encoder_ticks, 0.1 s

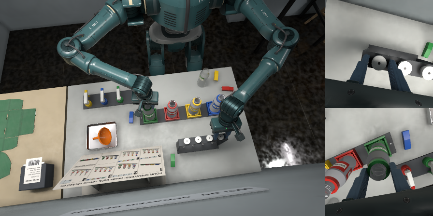R joints 88 52 -96 112 -94 83 70, 422 -210 174, 0 0 -100, -17 -99 0, 42. L joints 95 19 -106 72 -96 67 56, 612 96 191, 31 0 -95, 0 -100 0, 38. Torso joints 433. Base. Camera 749 -167 1021, -34 3 -94, 13 99 -1
3048,2634,955,3319,977,2996,2847,42,3130,2268,841,2867,960,2811,2680,38,433,0,0,2048

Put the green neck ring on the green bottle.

3042,2632,952,3318,971,2990,2849,38,3129,2268,840,2869,958,2809,2682,38,433,0,0,2048
